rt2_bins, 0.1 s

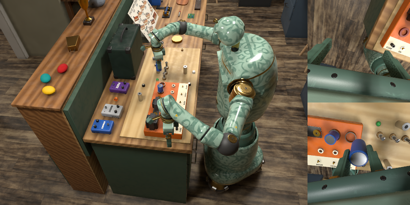R 516 -154 1019, 0 0 -100, 24 -97 0, 34. L 440 399 1043, 0 0 -100, 0 -100 0, 110. Base. Camera 389 1149 2079, 10 -68 -73, -100 -5 -8

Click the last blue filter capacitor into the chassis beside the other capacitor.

0 125 134 123 128 128 150 202 128 128 128 128 128 128 0 128 128 128
